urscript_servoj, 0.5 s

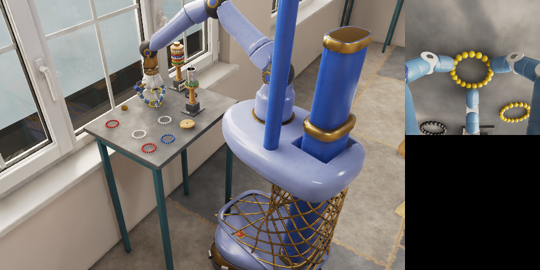R joints -1 53 36 87 -37 52 67, 542 222 810, 0 0 -100, 96 -29 0, 49, tips 0 -33 137, 28 16 135, -28 16 135. Torso joints 498. Base. Camera -609 891 1609, 62 -51 -60, -64 -76 -2
servoj([-0.0183, 0.9296, 0.6366, 1.5161, -0.6459, 0.9122, 1.1630])
rq_move(168)
set_thumb([0.000, -0.033, 0.137])
set_index([0.028, 0.016, 0.135])
set_middle([-0.028, 0.016, 0.135])
set_torso([0.498])
set_base([0.000, 0.000, 0.0000])

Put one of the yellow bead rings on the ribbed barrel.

servoj([-0.0163, 0.9199, 0.6409, 1.5151, -0.6395, 0.9219, 1.1591])
rq_move(194)
set_thumb([0.000, -0.031, 0.135])
set_index([0.025, 0.014, 0.133])
set_middle([-0.025, 0.013, 0.134])
